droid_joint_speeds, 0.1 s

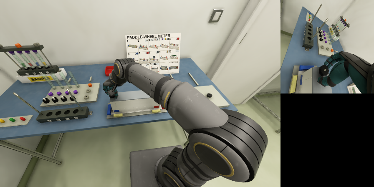R joints -38 -7 -6 106 12 47 -22, 389 248 138, -1 -2 -100, 67 74 -2, 36, tips 12 14 104, 20 64 105, 5 63 105. Torso joints 407. Base. Head -7 47. Camera 18 149 529, 68 -8 -73, -12 -99 0

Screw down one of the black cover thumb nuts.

[0.22, 0.72, -0.24, -0.77, 0.98, 1.40, -2.36, 0.55, 0.000, 0.000, 0.000, 0.000, 0.000, 0.000, 0.000, 0.000, 0.000, 0.000, 0.000, 0.000, 0.00, 0.00, 0.00]
